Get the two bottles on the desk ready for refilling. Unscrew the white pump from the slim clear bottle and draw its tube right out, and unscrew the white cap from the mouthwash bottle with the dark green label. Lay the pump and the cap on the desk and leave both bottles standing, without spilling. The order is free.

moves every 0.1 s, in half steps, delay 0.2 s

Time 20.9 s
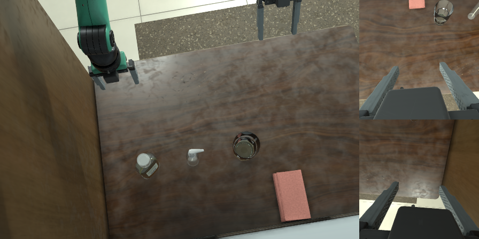C573 R447751352500600500401500484080e445646395 L554750385508588453401500484080e541671469

hold
R503500496498500500500 L506494489497502495500
R506498489494500499500 L515484472492506488500
R515496472488498498500 L534464439482512476500
R527494452480496496500 L553438404473520462500
R541486434471494494500e511528529 L562410375465526449500
R551478424463492493500e514544545 L563388357459532439500
R558466421459490490500e511554559 L554372353457534435500
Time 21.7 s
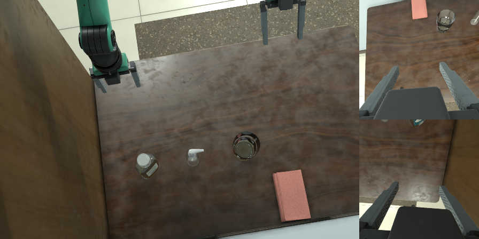C573 R449750348501600495401500483080e446646395 L558746377513583446401509489080e541671466

R563452424457490490500 L543360356456536431500
R566440431455490490500 L531348359456536429500
R568430442456490488500 L515340366459536427500
R566420451456490488500 L499334374459538427500
R566410462456490486500 L484330381459538425500
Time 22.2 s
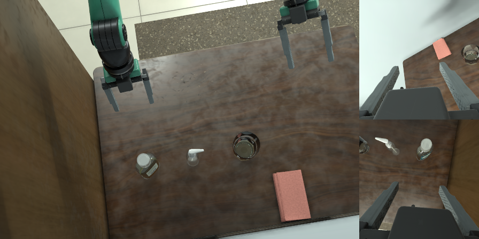C573 R460743333507595469403500477080e449655405 L568721348527554420413549503080e543671456

R564402475456488486500 L468328390460540423500
R560396485458488486500 L450326399460540421500
R556392496460488484500 L431326410461542417500
R552390504462490485500 L416328417459544415500
R548390513464490485500 L398334428458546411500
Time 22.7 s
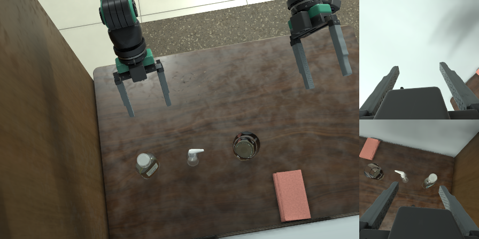C573 R474724325518579441405499470080e449665421 L563685323519511402454589501080e544667442

R543392518466490485500 L381342439459546407500
R539400522470490488500 L363354452460548399500
R530412522474492489500 L346368463459552393500
R523432521481494492500 L334392475459556384500
R515454515487496493500 L327420488460558378500
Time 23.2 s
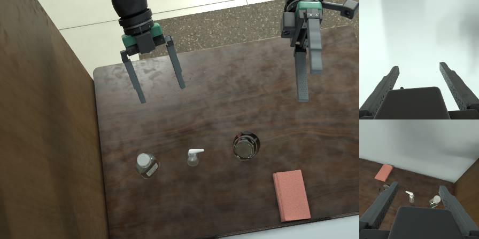C573 R482704327528563428407500464080e448668431 L544655311489482402506598481080e545663432

R509474508 L335452500463560373500
L349484512466562369500
L378514520471562370500
R500498500 L409540528477562372500
L449554531485558375500
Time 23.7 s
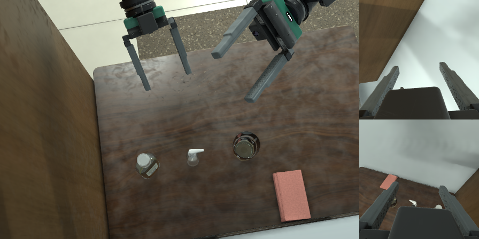C573 R485695330532555423408500462080e447670435 L508639309434491426561550439080e545649414

L487562536492556378500
L525560539501552384500
L557554543509548388500
L584538548516542395500
L602522554520536402500
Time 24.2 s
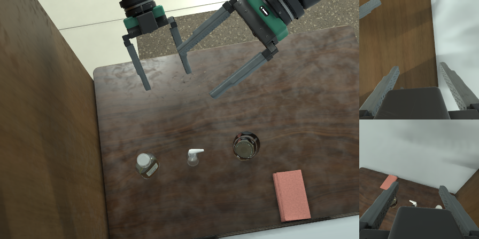C573 R485695330532555423408500462080e447670435 L500649315423541451552496415080e545637404

L600506551521528421500
L582496542519520441500
L554494528515512462500
hold
hold
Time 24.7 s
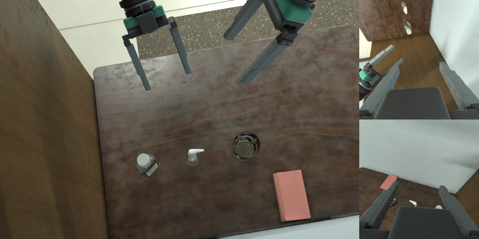C573 R485695330532555423408500462080e447670435 L519653324456586474520481404080e544621396

hold
hold
hold
R500504500 L500504500
R500510500e500510500 L500510500e500512500
R500520500e500520500 L500518500e500522500
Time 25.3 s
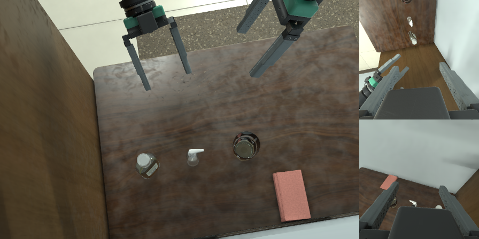C573 R485695330532555423408500462080e447670435 L521653326461589477518483403080e544619395

R500528500e500530500 L500528500e500530500
R500536500e500538500 L500536500e500538500
R500544500e500546500 L500544500e500546500
R500552500e500554500 L500552500e500554500
R500560500e500558502 L500560500e500560500
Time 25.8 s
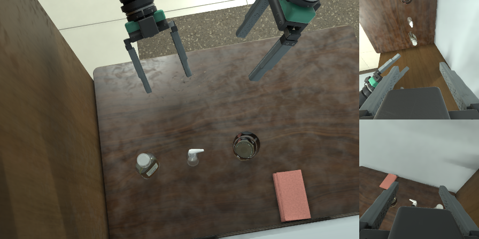C573 R485699330532555423408500462080e447673435 L521658326461589477518483403080e544623395

R500568500e500560502 L500568500e500564502
R500570500e500560502 L500570500e500566502
R500568500e500560502 L500568500e500566502
R500564500e500560502 L500564500e500564502
R500562500e500558502 L500560500e500562500
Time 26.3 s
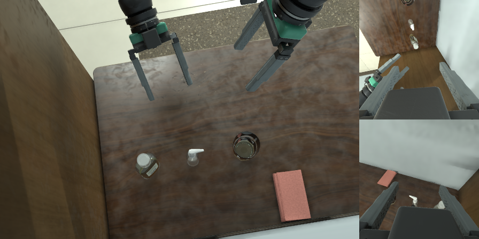C573 R485712330532555423408500462080e447685436 L521670326461589477518483403080e544635395

R500560500e500558502 L500560500e500560500
R500558500e500558502 L500558500e500558500
R500556500e500558500 L500556500e500558500
R500556500e500558500 L500556500e500558500
R500558500e500558500 L500558498e500558500
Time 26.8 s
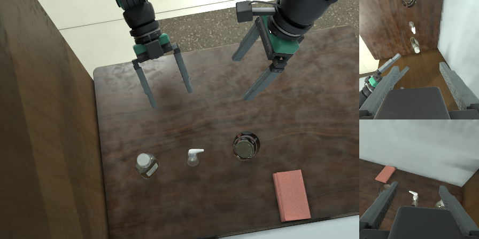C573 R485724330532555423408500462080e447696436 L521682326461589477518483403080e544647395

R500558500e500558500 L500558498e500558500
R500560500e500558502 L500560500e500560500
R500558500e500558502 L500558500e500560500
R500556500e500558500 L500556500e500560500
R500558500e500558500 L500558500e500560500
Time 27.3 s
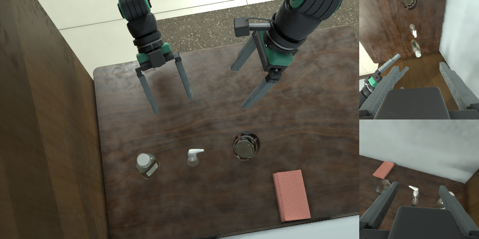C573 R485736330532555423408500462080e447708436 L521694326461589477518483403080e544658395

R500558500e500558500 L500558500e500558500
R500558500e500558500 L500558500e500558500
R500558500e500558502 L500558500e500560500
R500556500e500558500 L500556500e500560500
R500558500e500558500 L500558500e500560500
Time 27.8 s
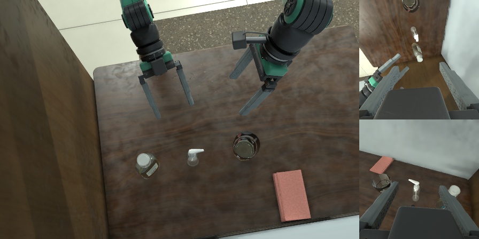C573 R485747330532555423408500462080e447719436 L521706326461589477518483403080e544670395

R500558500e500558500 L500558500e500560500
R500560500e500558500 L500560500e500560500
R500560500e500558502 L500560500e500560500
R500556500e500558500 L500556500e500558500
R500556500e500558500 L500556500e500558500
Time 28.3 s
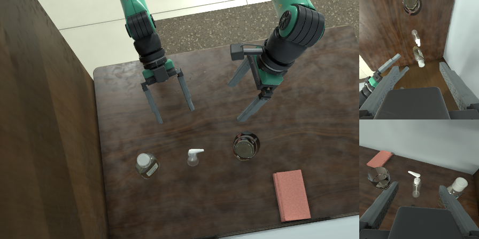C573 R485759330532555423408500462080e447731436 L521717326461589477518483403080e544681395

R500558500e500558500 L500558500e500560500
R500560500e500558500 L500560500e500560500
R500560500e500558502 L500560500e500560500
R500556500e500558500 L500556500e500558500
R500558500e500558500 L500558500e500558500
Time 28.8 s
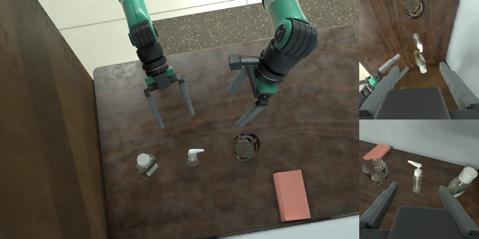C573 R485772330532555423408500462080e447745436 L521730326461589477518483403080e544695395

R500556500e500558500 L500556500e500558500
R500558500e500558500 L500558500e500560500
R500558500e500558500 L500558500e500558500
R500558500e500558500 L500556500e500558500
R500554500e500558500 L500552500e500556500
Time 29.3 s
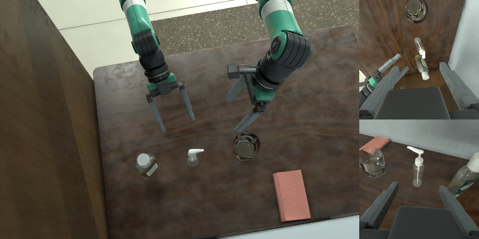C573 R485783330532555423408500462080e447756436 L521741326461589477518483403080e544707395

R500546500e500558500 L500546500e500552498
R500538500e500550500 L500538500e500544498
R500528500e500536500 L500530500e500534498
R500520498e500522500 L500520500e500522500
L500512500
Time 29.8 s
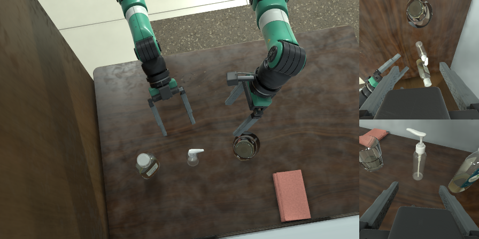C573 R485792330532555423408500462080e447767435 L521750326461589477518483403080e544717395

hold
hold
hold
R506506489500498500484
R513512474500496500500
R526524448500490500500
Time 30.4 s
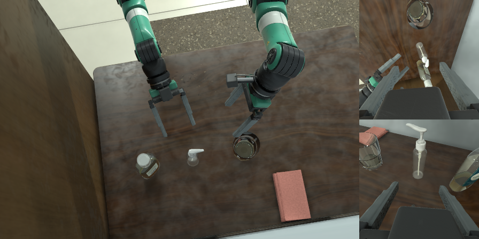C573 R485793330532555423408500462080e448768435 L521751326461589477518483403080e544718395

R536534425500488500500
R541538412500486500500
R543536410500488500500
R537530422
R532522437500496500500
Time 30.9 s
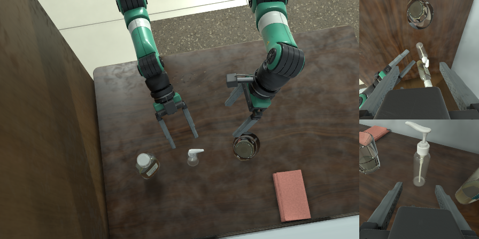C573 R490798320537555425410500456064e450765425 L521752326461589477518483403080e544718395

R525516456
R517510473
R509506485
hold
hold
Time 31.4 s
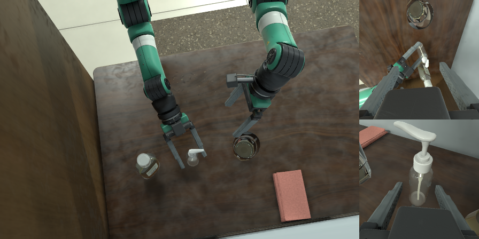C573 R496802307540555426412500453064e454757411 L521752326461589477518483403080e544718395

hold
R500500500
hold
R500500500500500500460 L500500500500500500464
R500500500500500500460
R500500500500500500460
R500500500500500500460
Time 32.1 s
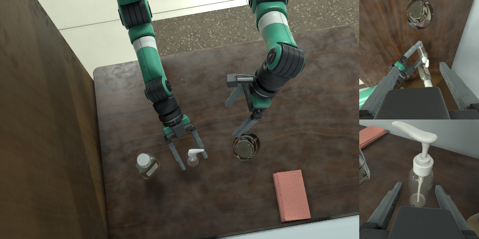C573 R496803306539555426412500453064e455756409 L521752326461589477518483403068e544718395

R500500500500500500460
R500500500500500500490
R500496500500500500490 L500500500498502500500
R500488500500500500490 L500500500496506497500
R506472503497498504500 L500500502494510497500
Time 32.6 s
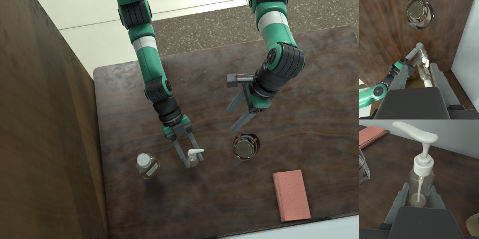C573 R496803306539555426412500453035e455756409 L521752326461589477517483403044e544718395

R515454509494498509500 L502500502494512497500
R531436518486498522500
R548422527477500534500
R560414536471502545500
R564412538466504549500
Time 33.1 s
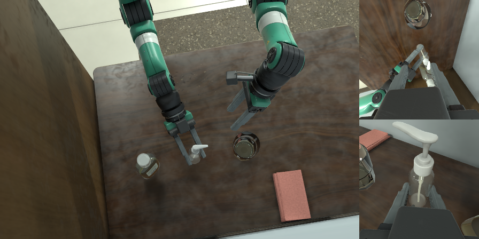C573 R499795308537554425413492452036e456758411 L521751326461589477512479403044e544719395

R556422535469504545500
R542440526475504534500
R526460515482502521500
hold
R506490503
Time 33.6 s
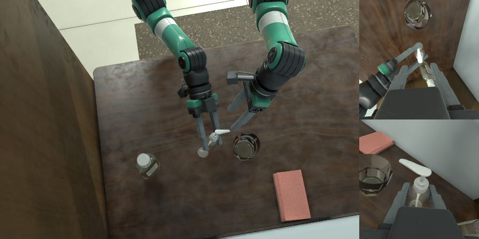C573 R511780315519547414420457459036e465759418 L521751326461589477511479403044e544719395

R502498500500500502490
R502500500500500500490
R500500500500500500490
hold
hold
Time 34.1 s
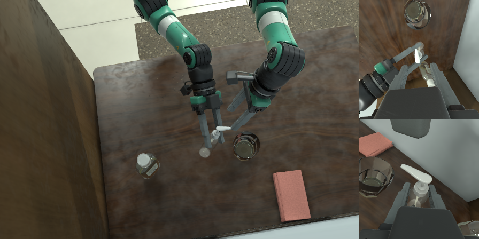C573 R511779315518546413420455460035e466758418 L521751326461589477511479403044e544719395

R500500500
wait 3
R493506495505500497500
R484512489510500492500
R467522480519498483500
R455528471527496477500
R444534463534494470500
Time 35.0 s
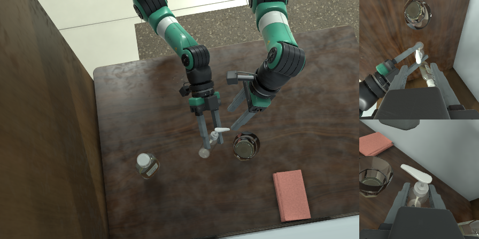C573 R509780314520549415419460458035e465758417 L521751326461589477511479403044e544719395

R440536460537494466500
R445536465533494467500
R456534473525496474500
R472532485515498483500
R485528491
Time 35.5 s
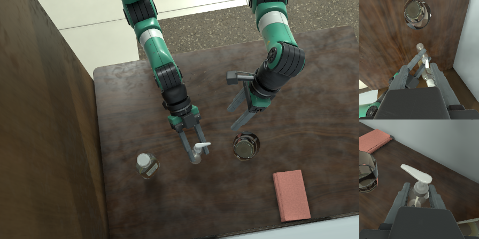C573 R499787307535560428415488449035e457755409 L521751326461589476511479403044e544719395

R494522497505500497500
R498516500
hold
hold
hold
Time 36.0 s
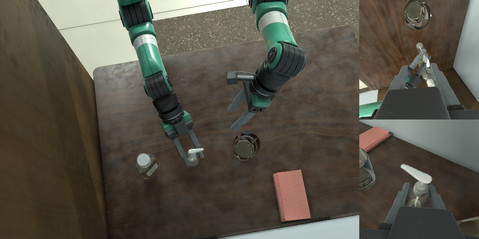C573 R497791306537561430415493448035e456755407 L521751326461589477511479403044e544719395

R500502500500500500519
hold
hold
hold
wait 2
R500500500
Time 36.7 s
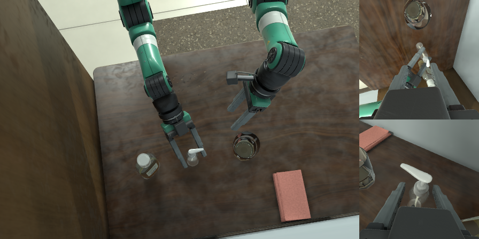C573 R497792306537561430415493448054e456755407 L521752326461589477511479403044e544719395

R500506500
R500514500499502496500
R500528502497504493500
R500538502496506489500
R499548504494506487500
R497548504494506487500
R498540502496506489500
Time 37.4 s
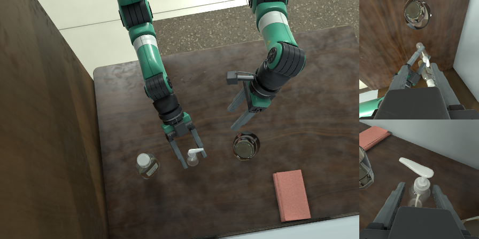C573 R497795306538560429414495450054e455755408 L521751326461589477511479403044e544719395

R498530502498504491500
hold
hold
hold
hold
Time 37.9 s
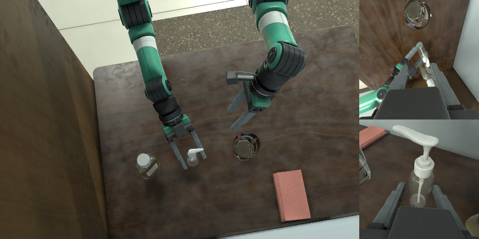C573 R497803307540555426412500453054e455756410 L521751326461589477511479403044e544719395

hold
R500500500500500500460
R500500500500500500460
R500500500500500500460
R500500500500500500460
R500500500500500500490
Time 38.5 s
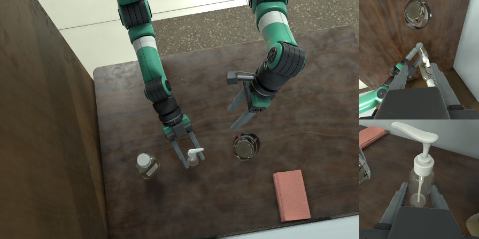C573 R496803307540554426412500453035e455756410 L521751326461589477511479403044e544719395

R500500500500500500490
R500496500500500500490
R500488500
R506472503497500504500 L500500500500498500500
R513452507494500511500 L500500500502496500500
R530434516488500522500 L500500500502494502500
R548420527479500535500 L500500500504494503500
